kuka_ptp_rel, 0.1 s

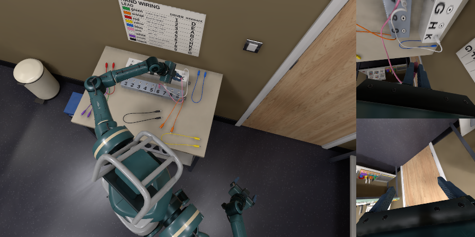R joints 80 89 -109 137 -159 49 -104, 410 -329 98, 71 0 -71, 0 100 0, 110. L joints 69 72 -67 96 93 -54 -46, 554 341 192, 53 -37 -76, 81 47 34, 11. Torso joints 388. Base. Camera 63 -134 1344, 26 24 -93, 74 -68 3

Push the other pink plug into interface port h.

R: PTP_REL {A1 -0.01, A2 -0.01, A3 -0.02, A4 0.01, A5 -0.05, A6 0.01, A7 0.04}
L: PTP_REL {A1 -0.17, A2 -0.34, A3 0.45, A4 -2.16, A5 1.07, A6 0.14, A7 2.04}
L: GRIP(0.1)
